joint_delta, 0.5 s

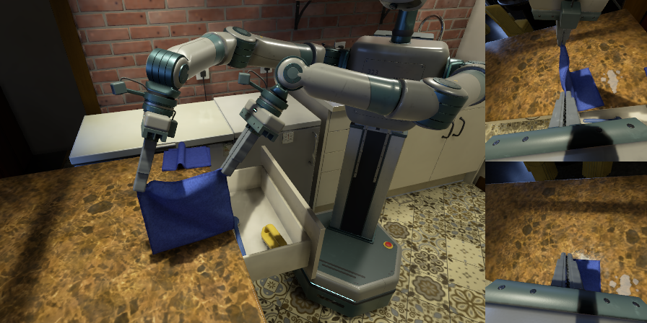R joints 109 29 -115 43 102 -66 -123, 903 -421 462, 46 -9 -88, -64 -72 -27, 3. L joints 96 -13 -78 56 -112 70 -155, 762 -279 464, 49 -37 -79, -68 -73 -9, 2. Torso joints 710. Camera 1246 28 859, -73 -40 -55, -47 88 -1

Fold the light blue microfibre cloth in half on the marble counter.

R414471478521459711591497 L430546447483450426459498
